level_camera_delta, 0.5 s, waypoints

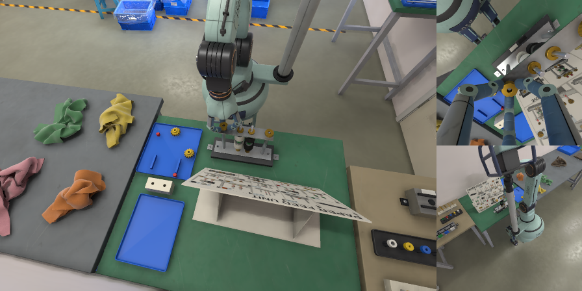R 2 549 375, 4 100 -1, 15 -1 -99, 22, tips 0 -19 145, 18 9 146, -15 9 145. Base. Camera 1484, -2 88 48, 100 3 0

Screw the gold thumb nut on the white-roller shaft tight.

R500501500505635499485t500512495i481491490m516491492 B500500500
